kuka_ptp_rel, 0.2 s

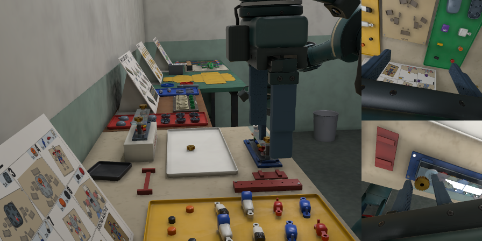R joints 27 75 -40 140 -108 92 25, 284 -281 81, 1 0 -100, 54 -84 1, 36. L joints -25 124 31 97 121 -88 23, 426 376 305, 0 0 -100, 0 100 0, 110. Torso joints 382. Base. Camera 514 790 429, 2 -97 -26, -100 -1 -4

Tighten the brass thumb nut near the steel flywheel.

R: PTP_REL {A1 0.57, A2 0.30, A3 -0.65, A4 0.00, A5 0.17, A6 -0.43, A7 -13.39}
